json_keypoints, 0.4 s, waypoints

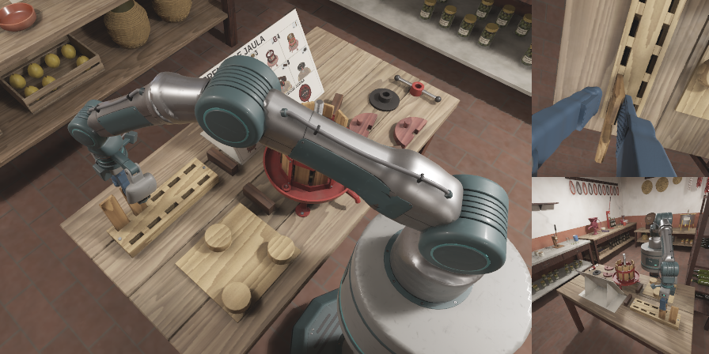R 713 219 156, 0 0 -100, -100 6 0, 26. Base. Camera 98 430 1029, 35 -43 -83, -79 -62 -1
{"arm": {"points": [713.2, 218.7, 275.8, 736.3, 217.2, 155.8, 690.4, 219.9, 155.8]}, "base": [0.0, 0.0, 0.000]}

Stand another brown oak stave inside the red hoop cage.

{"arm": {"points": [712.2, 218.1, 274.4, 722.5, 217.5, 154.4, 702.5, 218.6, 154.4]}}
